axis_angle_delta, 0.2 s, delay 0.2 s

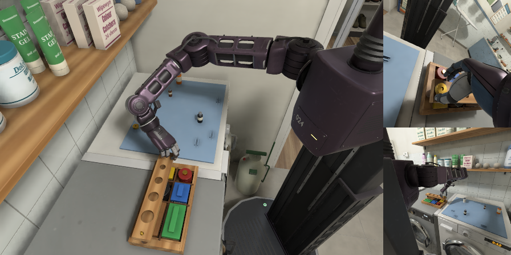R 468 -182 961, 0 0 -100, -62 78 0, 44, tips 13 8 105, 20 65 105, 5 65 105, -8 33 55, -18 33 51. Base. Camera 520 323 1603, -18 -67 -72, -96 27 -1

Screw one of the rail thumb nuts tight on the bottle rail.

position: 0.8 -0.7 0.0; rotation: 0.01 0.00 1.00 12.0; gripper: 3.9; thumb: 0.0 0.5 0.0; index: 0.0 -0.1 0.0; middle: 0.0 0.1 0.0; little: 0.0 0.0 0.0
base: 0.0 0.0 0.0
